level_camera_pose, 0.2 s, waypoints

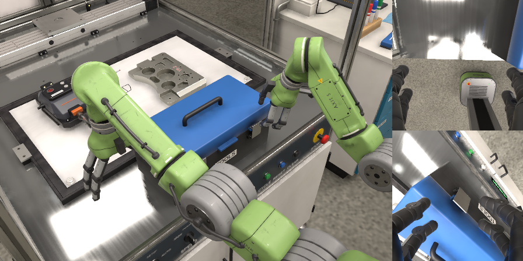R 178 700 809, -24 93 28, -4 28 -96, 66, tips 18 -44 147, 18 37 147, -18 38 147, -18 -38 147. L -201 643 549, 0 100 0, 76 0 65, 126, tips 18 74 147, 18 -74 147, -18 -74 147, -18 74 147. Camera 1798, -3 69 73, 100 4 0
R544675452476593528496528404066t500500500i500500500m500500500r500500500 L450661387500600500576500565126t500500500i500500500m500500500r500500500

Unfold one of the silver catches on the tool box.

R545677450472590533510537408061t500505500i500501500m500501500r500499500
